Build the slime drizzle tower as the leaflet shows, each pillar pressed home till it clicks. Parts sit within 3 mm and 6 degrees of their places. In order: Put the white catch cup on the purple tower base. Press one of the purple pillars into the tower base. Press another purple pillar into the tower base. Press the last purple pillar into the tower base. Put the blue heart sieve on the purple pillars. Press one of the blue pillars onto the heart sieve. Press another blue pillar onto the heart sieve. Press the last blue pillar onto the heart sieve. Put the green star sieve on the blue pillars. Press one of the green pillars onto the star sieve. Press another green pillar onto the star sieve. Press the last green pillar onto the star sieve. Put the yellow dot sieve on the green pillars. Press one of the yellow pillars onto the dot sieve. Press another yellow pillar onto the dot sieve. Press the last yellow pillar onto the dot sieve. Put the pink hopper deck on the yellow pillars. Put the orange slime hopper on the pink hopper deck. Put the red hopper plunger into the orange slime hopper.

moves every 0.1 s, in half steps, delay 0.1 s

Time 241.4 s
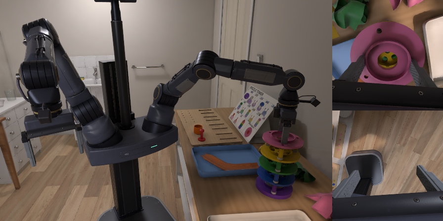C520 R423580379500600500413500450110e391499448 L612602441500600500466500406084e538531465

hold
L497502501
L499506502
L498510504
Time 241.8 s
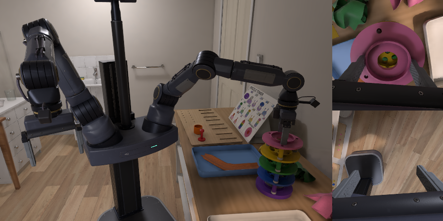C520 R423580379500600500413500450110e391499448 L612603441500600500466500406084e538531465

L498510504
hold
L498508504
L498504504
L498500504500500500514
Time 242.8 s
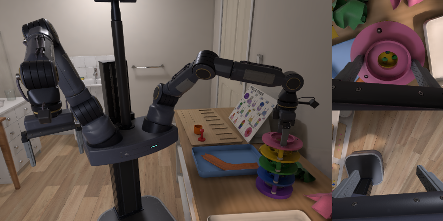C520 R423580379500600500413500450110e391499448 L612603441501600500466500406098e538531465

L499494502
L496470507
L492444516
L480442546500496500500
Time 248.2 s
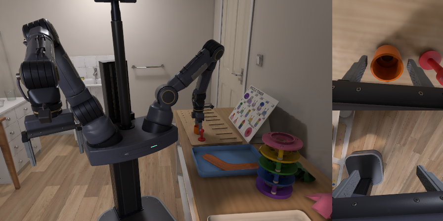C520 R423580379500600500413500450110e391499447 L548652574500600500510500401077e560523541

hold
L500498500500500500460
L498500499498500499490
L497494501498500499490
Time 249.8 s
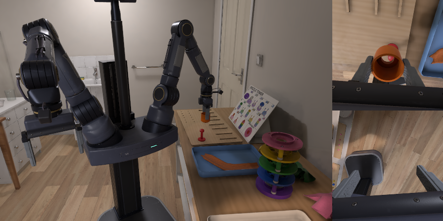C520 R423580379500600500413500450110e391499447 L558621553500600500510500400055e516497543

L548458408
L548458403
L545458404
L543462405
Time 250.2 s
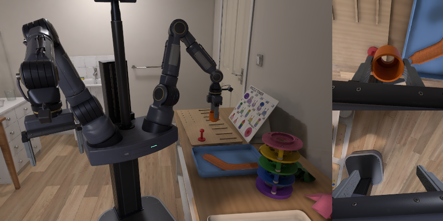C520 R423580379500600500413500450110e391499447 L568613533500600501510501400055e516497544

L545462404
L547464405
L546464407
L543462410
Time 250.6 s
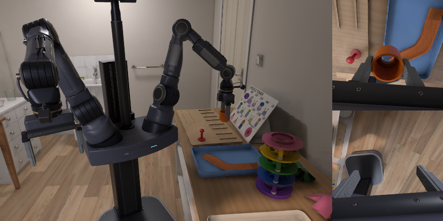C520 R423580379500600500413500450110e391499447 L578605513500600501510501401055e523498537

L544460408
L543462410
L544462410
L545462409
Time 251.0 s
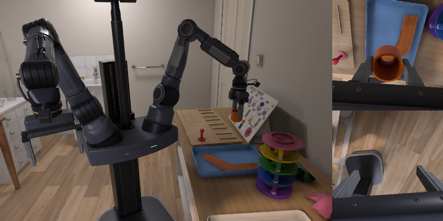C520 R423580379500600500413500450110e391499447 L587597493500600500510500401055e530499526

L544462410
L542462411
L544464408
L543472403
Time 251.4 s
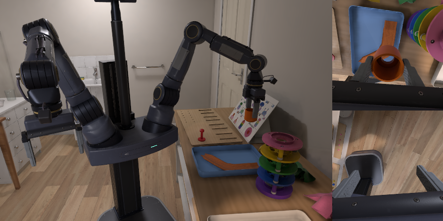C520 R423580379500600500413500450110e391499447 L596589474500600500510500401055e537503513

L547482401
L547490401
L546502407
L543512414
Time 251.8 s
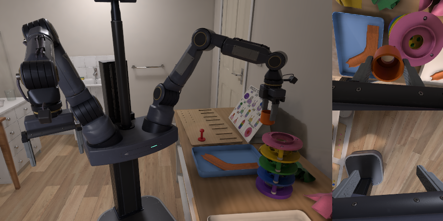C520 R423580379500600500413500450110e391499448 L606586453500600501510501401055e545513495

L529526441
L514540467
L505534489
L500516500
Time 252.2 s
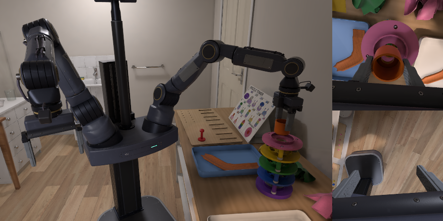C520 R423580379500600500413500450110e391499448 L612592441500600500510500400055e550521488

hold
L499498502
hold
L502504501
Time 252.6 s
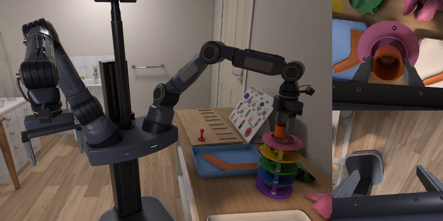C520 R423580379500600500413500450110e391499448 L612593441500600500510500401055e550521488

L503510499
L501512498
L500510500
L497508501
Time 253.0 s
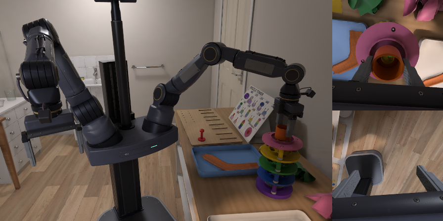C520 R423580379500600500413500450110e391499448 L612596441500600500510500401055e551522487

L497508501
hold
hold
L496504503
L496500503
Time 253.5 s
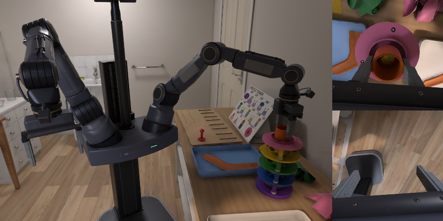C520 R423580379500600500413500450110e391499447 L612596441501600500510500401055e550522487

L496500503
hold
L498504504
L499506502
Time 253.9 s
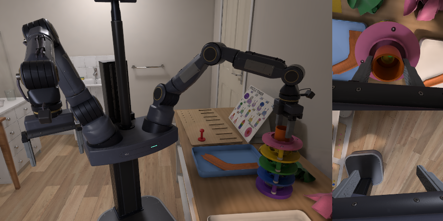C520 R423580379500600500413500450110e391499448 L612597441500600500510500401055e550522487

L500506500
hold
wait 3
L499498502500500500515
hold
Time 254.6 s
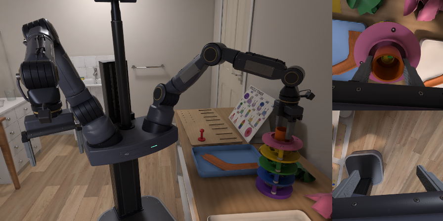C520 R423580379500600500413500450110e391499448 L612598441500600500510500401055e551522487

hold
hold
L499492502
L499466502
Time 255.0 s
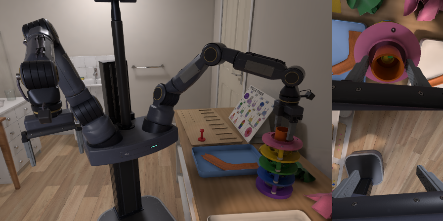C520 R423580379500600500413500450110e391499448 L612598441500600500510500401070e551522487

L496438503
L485422522
L473428545500500500497
L457454573500500500507
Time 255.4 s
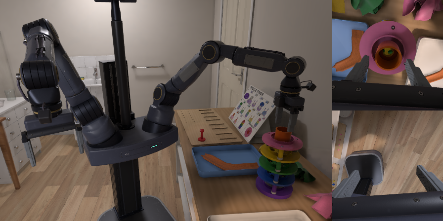C520 R423580379500600500413500450110e391499448 L611585443500600500510500401070e547516492

L448484591500500500505
L444510599
L445524598500500500506
L444536595
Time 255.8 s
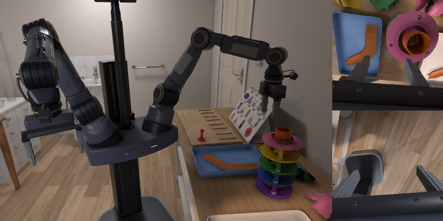C520 R423580379500600500413500450110e391499447 L600583462501600500510500401066e537504509

L447540590
L447544590
L446544591501500503497
L445544593502500501507
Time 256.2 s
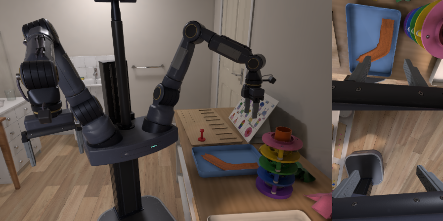C520 R423580379500600500413500450110e391499447 L589592481501600500510500400060e531499524

L448544592
L448546591
L451546590499500502496
L448548591
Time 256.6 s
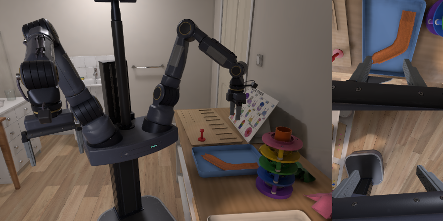C520 R423580379500600500413500450110e391499447 L579602500500600500510500400060e524498535

L449546589500498500494
L449548593500498500504
L452546592
L450548591
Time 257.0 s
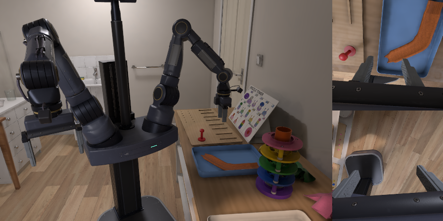C520 R423580379500600500413500450110e391499447 L568612519500600499510499401054e519497542

L448548591503500499496
L450548587
L450546582500500500500
L458544571
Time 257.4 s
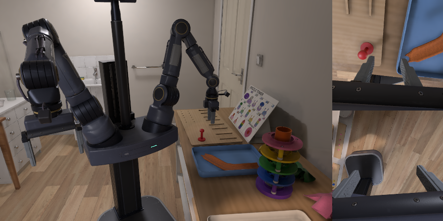C520 R423580379500600500413500450110e391499447 L558623537500600500510500401050e519497541

L467540562
L475542550
L483548534502502501503
L490546520
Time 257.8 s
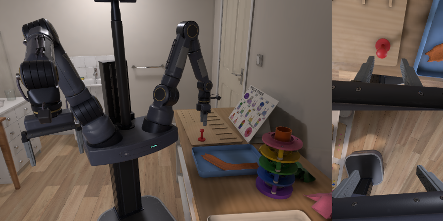C520 R423580379500600500413500450110e391499447 L551632549500600500511500401050e533501532

L496528509
L498508504501500498495
hold
hold
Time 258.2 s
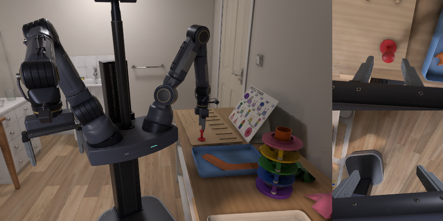C520 R423580379500600500413500450110e391499447 L551637551500600500510500401053e538503532

L497498501498500499505
hold
hold
hold
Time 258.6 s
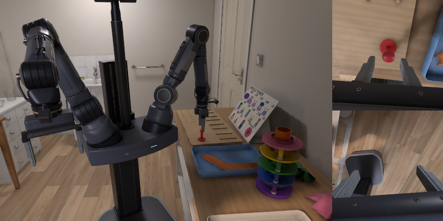C520 R423580379500600500413500450110e391499447 L550637551501600500510500401048e538503532

L500500500
hold
L503514499
L504534497
L503546499
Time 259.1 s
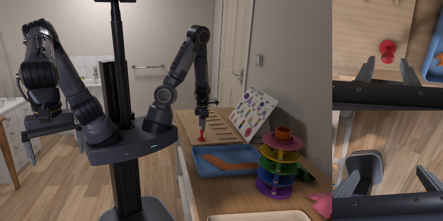C520 R422580379500600500413500450110e391499447 L551640550501600500510500401048e542506533

L500542500
L497526501500500500500
L499508502
L500500500
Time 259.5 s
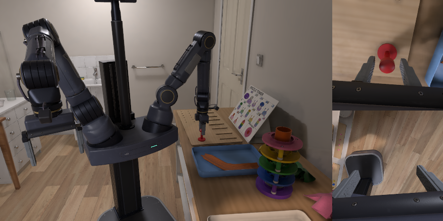C520 R423580379500600500413500450110e391499447 L551646550500600500510500401048e548511538

L500500500500500500460
L497500501500500500460
L499498502500500500460
hold
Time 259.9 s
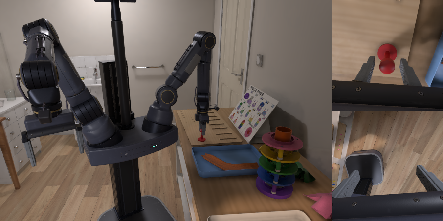C520 R423580379500600500413500450110e391499447 L551647550500600500510500401047e548511538

L500498500500500500461
hold
hold
L500476500
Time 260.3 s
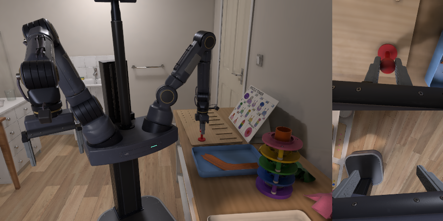C520 R423580379500600500413500450110e391499447 L551646550500600500510500401026e548511538

L501446498e449458464
L508432484e424448464
L513434469e417452483
L518440460e414462511
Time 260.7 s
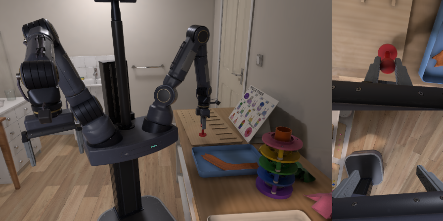C520 R423580379500600500413500450110e391499447 L553634547500600500510500401026e534501532

L528444449e420472536
L537448438e438486545
L545446427500500500500e456496543
L548440421
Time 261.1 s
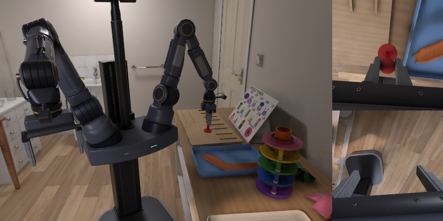C520 R423580379500600500413500450110e391499447 L560623534500600500510500401026e520497540

L548438417
L547438414
L545442413
L544442415
